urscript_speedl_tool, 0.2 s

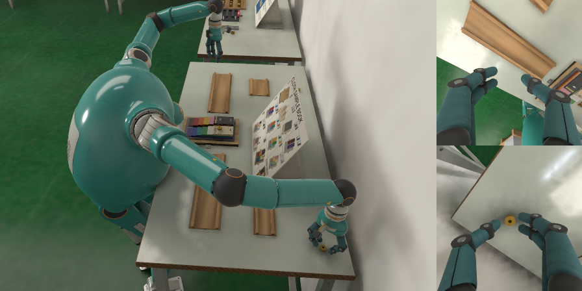R 333 936 656, 0 100 0, -70 0 72, 29, tips 0 -23 145, 12 23 146, -12 23 146. L -8 770 1578, 0 100 0, 44 0 -90, 40, tips 0 29 145, 12 -28 146, -12 -28 146. Base. Camera 1813, 1 64 77, 100 -1 0

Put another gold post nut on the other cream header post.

speedl(in_tool([-0.002, 0.003, 0.025, 0.00, 0.00, 0.00]), a=5) # right
rq_move(202) # right
set_thumb([0.000, 0.006, -0.001]) # right
set_index([0.000, -0.007, -0.001]) # right
set_middle([0.000, 0.000, 0.000]) # right
speedl(in_tool([0.000, 0.000, 0.000, 0.00, 0.00, 0.00]), a=5) # left
rq_move(175) # left
set_thumb([0.000, 0.000, 0.000]) # left
set_index([0.000, 0.000, 0.000]) # left
set_middle([0.000, 0.000, 0.000]) # left
set_base([0.000, 0.000, 0.00])
